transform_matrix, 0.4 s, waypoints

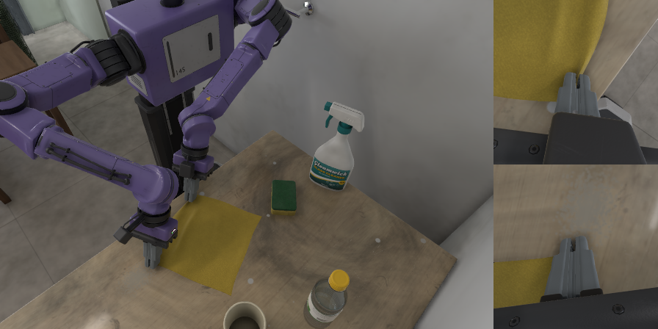R 496 -442 18, 18 -38 -91, -90 -43 0, 3. L 411 -264 18, 18 -38 -91, -90 -43 0, 3. Camera 867 -504 755, -45 45 -77, 70 72 1
right matrix: 0.389 -0.903 0.183 0.496 -0.817 -0.430 -0.383 -0.442 0.425 -0.001 -0.905 0.018; gripper: 0.003
left matrix: 0.391 -0.902 0.183 0.411 -0.819 -0.431 -0.378 -0.264 0.420 -0.002 -0.908 0.018; gripper: 0.003

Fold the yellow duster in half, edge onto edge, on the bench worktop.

right matrix: 0.391 -0.903 0.180 0.499 -0.820 -0.430 -0.378 -0.442 0.418 0.000 -0.908 0.016; gripper: 0.000
left matrix: 0.392 -0.902 0.181 0.414 -0.820 -0.431 -0.375 -0.263 0.417 -0.001 -0.909 0.016; gripper: 0.000
